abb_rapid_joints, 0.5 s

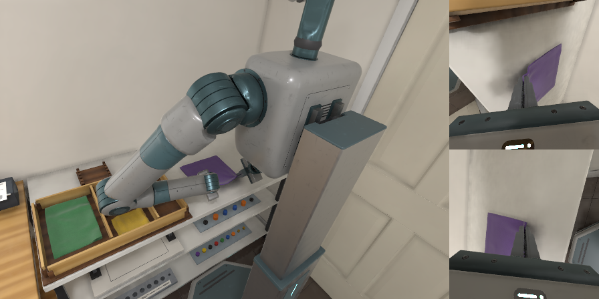R joints 33 38 -108 123 -14 -96 16, 364 -198 30, 61 -14 -78, -79 1 -61, 3. L joints 29 31 -101 117 -18 -65 11, 376 6 28, 56 -38 -73, 79 0 61, 3. Torso joints 928. Base. Camera -319 550 855, 62 -56 -56, -60 -79 12
T_ROB_R: MoveAbsJ [33.1,38.2,-108.4,123.0,-13.8,-95.6,16.0], vmax, fine, tool0;
T_ROB_R: g_MoveTo 2.9;
T_ROB_L: MoveAbsJ [29.4,31.1,-101.1,116.5,-18.4,-65.3,11.3], vmax, fine, tool0;
T_ROB_L: g_MoveTo 2.9;
Set_torso [928.4];
Set_base [0.0,0.0,0.0];

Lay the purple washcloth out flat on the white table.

T_ROB_R: MoveAbsJ [30.7,37.1,-111.0,120.3,-19.1,-96.2,19.1], vmax, fine, tool0;
T_ROB_R: g_MoveTo 0.4;
T_ROB_L: MoveAbsJ [26.1,30.6,-101.9,114.4,-25.0,-65.3,12.8], vmax, fine, tool0;
T_ROB_L: g_MoveTo 0.0;
